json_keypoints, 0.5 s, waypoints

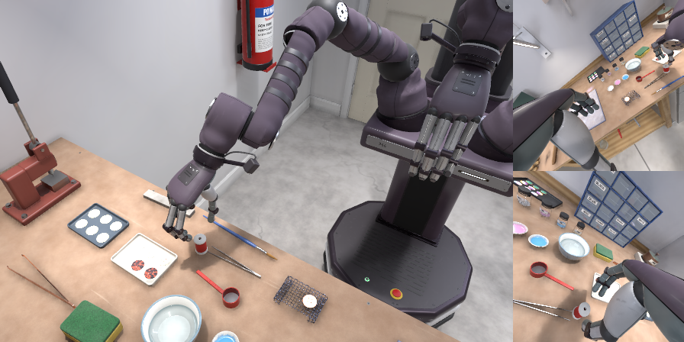R 798 -369 87, 0 0 -100, 97 -25 0, 49, tips 15 10 140, 24 74 141, 6 74 140, -9 32 71, -22 32 63. L 564 -8 295, 0 0 -100, -100 0 0, 114, tips 15 24 137, 21 -109 141, 4 -109 141, -13 -110 136, -28 -111 118. Camera 1172 20 719, -62 -40 -67, -54 84 0
{"right": {"points": [798.5, -369.2, 206.9, 764.9, -360.4, 86.9, 831.9, -378.0, 86.8], "thumb": [15.4, 9.7, 139.9], "index": [23.7, 74.0, 140.6], "middle": [6.0, 74.1, 140.4], "ring": [-8.6, 32.4, 70.7], "little": [-22.1, 31.9, 62.8]}, "left": {"points": [564.6, -7.7, 415.5, 497.4, -7.6, 295.6, 631.6, -7.6, 295.4], "thumb": [15.0, 24.4, 137.4], "index": [21.0, -109.2, 140.6], "middle": [4.0, -109.3, 140.5], "ring": [-12.5, -110.0, 135.9], "little": [-28.1, -111.1, 118.1]}}

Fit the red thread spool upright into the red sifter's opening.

{"right": {"points": [798.5, -370.3, 159.9, 764.6, -361.3, 39.8, 832.9, -379.3, 39.9], "thumb": [15.3, 9.8, 139.9], "index": [23.9, 74.7, 139.8], "middle": [5.9, 74.2, 140.5], "ring": [-8.5, 32.4, 70.7], "little": [-21.9, 32.0, 63.2]}, "left": {"points": [564.7, -7.4, 415.3, 497.5, -7.5, 295.4, 631.7, -7.5, 295.3]}}
